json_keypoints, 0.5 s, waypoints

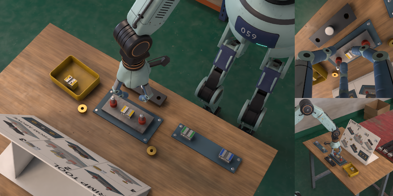R 468 -196 93, 0 0 -100, 93 37 0, 37, tips 0 -26 146, 23 14 146, -23 13 146. Base. Camera 996 180 1191, -42 -26 -87, -54 84 1
{"arm": {"points": [467.5, -195.8, 212.6, 441.2, -206.2, 92.5, 494.2, -185.0, 92.7], "thumb": [0.0, -26.1, 146.2], "index": [23.2, 13.7, 146.1], "middle": [-23.1, 13.3, 146.0]}, "base": [0.0, 0.0, 0.000]}

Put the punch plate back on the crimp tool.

{"arm": {"points": [413.0, -196.3, 196.8, 398.0, -221.0, 76.8, 428.6, -171.6, 76.9], "thumb": [0.0, -27.0, 147.0], "index": [23.7, 13.2, 147.0], "middle": [-23.7, 13.1, 146.8]}, "base": [0.4, -0.1, 0.001]}
